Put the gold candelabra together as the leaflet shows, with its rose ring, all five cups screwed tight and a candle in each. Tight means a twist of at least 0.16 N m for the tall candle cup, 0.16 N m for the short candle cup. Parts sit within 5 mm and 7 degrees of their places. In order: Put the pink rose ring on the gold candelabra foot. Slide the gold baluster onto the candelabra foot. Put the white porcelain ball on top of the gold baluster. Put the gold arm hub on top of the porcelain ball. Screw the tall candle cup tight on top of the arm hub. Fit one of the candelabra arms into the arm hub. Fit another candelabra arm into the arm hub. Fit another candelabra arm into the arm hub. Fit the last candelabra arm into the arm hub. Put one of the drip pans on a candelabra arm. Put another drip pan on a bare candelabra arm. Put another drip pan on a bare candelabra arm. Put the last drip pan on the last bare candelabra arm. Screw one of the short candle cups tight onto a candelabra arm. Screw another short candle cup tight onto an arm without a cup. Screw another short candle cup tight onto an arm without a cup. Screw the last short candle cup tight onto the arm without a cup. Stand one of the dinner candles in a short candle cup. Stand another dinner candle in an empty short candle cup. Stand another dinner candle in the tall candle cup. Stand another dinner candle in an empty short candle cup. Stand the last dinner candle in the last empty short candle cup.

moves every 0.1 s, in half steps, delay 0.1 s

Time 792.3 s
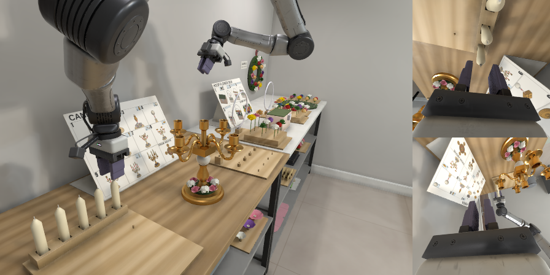C520 R496520505462582458574500433014e595491519 L436580400500600500414500551034e463487339

L502518502
L502526502
L504532503
L502536502
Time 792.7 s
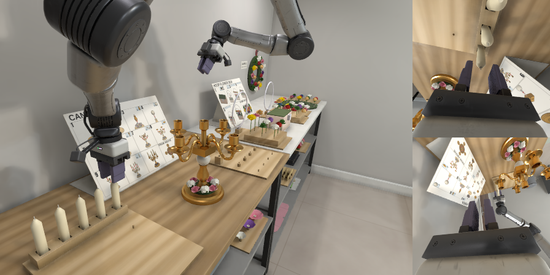C520 R496520505462582458574500433014e595491519 L436585400500600500414500551034e464489342

L502538502
L500540500
L502536498
L500530500
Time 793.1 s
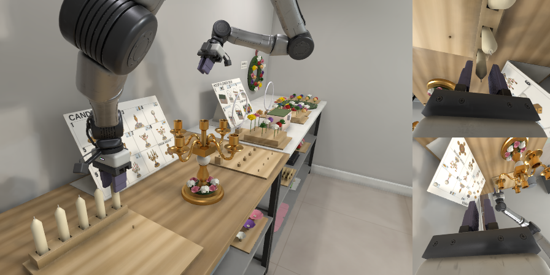C520 R496520505462582458574500433014e595491519 L436593400500600500414500552034e465492347

L500522502
L500514500
L500508498
L500502500
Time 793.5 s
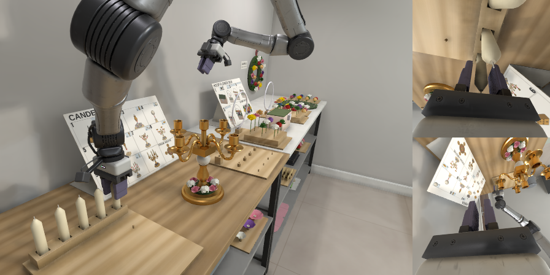C520 R496520505462582458574500433014e595491519 L437597400500600500414500552034e466494349

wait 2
L500500500500500500496
hold
L500500500
hold
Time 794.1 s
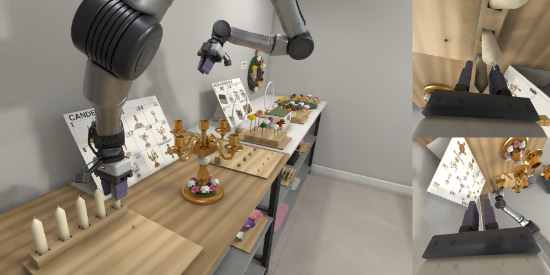C520 R496520505462582458574500433014e595491519 L437597400500600500414500552034e466494349

hold
L500500500500500500496
hold
L500500500500500500496
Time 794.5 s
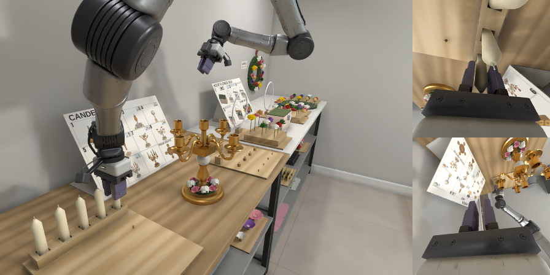C520 R496520505462582458574500433014e595491519 L437597400500600500414500552026e466494349

hold
L500500500500500500496
hold
L500500500500500500496
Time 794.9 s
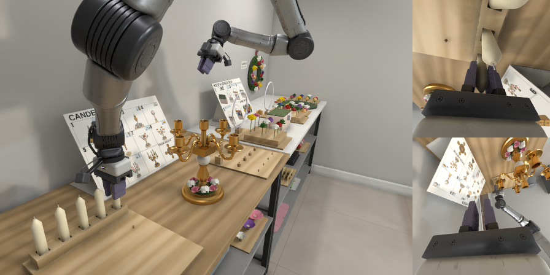C520 R496520505462582458574500433014e595491519 L436597400500600500414500552021e466494349

hold
L500500500500500500496
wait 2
L500492500
L500480500500500500505
L498462500
L498446500
L498430498e482468457
